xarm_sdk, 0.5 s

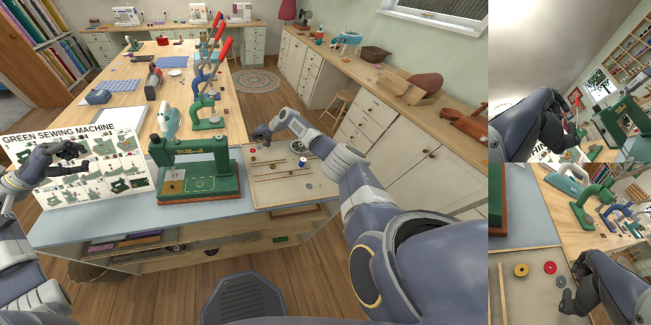R 706 -223 32, 0 0 -100, 77 64 0, 20, tips 16 22 106, 17 71 107, 6 43 74, -10 40 66, -21 39 59. L 515 364 273, 46 -79 -41, -23 34 -91, 12, tips 17 -28 106, 17 -66 108, 6 -43 74, -10 -40 66, -21 -39 59. Base. Head -11 50. Camera 110 -14 625, 63 -13 -77, -20 -98 0
right.set_servo_cartesian([706.3, -222.9, 31.8, -179.8, 0.1, 129.8])
right.set_gripper_position(180)
right.move_thumb(16.3, 22.0, 106.2)
right.move_index(16.8, 71.2, 107.3)
right.move_middle(6.0, 43.3, 73.8)
right.move_ring(-10.1, 40.3, 65.7)
right.move_little(-21.4, 39.2, 59.3)
left.set_servo_cartesian([515.1, 363.8, 272.8, -114.1, -1.2, -149.1])
left.set_gripper_position(105)
left.move_thumb(17.4, -27.8, 106.1)
left.move_index(17.5, -65.9, 107.8)
left.move_middle(6.4, -43.4, 73.8)
left.move_ring(-9.8, -40.4, 66.2)
left.move_little(-21.4, -39.3, 59.2)
base.move(0.0, 0.0, 0.0)
head.move(-11.4, 49.8)

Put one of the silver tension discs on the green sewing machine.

right.set_servo_cartesian([703.1, -218.8, 12.2, -179.8, 0.1, 129.9])
right.set_gripper_position(181)
right.move_thumb(16.3, 21.8, 106.2)
right.move_index(16.7, 71.3, 107.4)
right.move_middle(5.9, 43.4, 74.7)
right.move_ring(-10.1, 40.3, 65.8)
right.move_little(-21.3, 39.3, 59.4)
left.set_servo_cartesian([515.1, 363.6, 272.8, -114.1, -1.2, -149.1])
left.move_thumb(17.0, -27.7, 106.0)
left.move_index(17.5, -65.8, 107.8)
left.move_middle(6.3, -43.9, 73.1)
left.move_ring(-9.8, -40.4, 66.3)
left.move_little(-21.2, -39.3, 58.6)
base.move(-0.2, -0.2, 0.0)
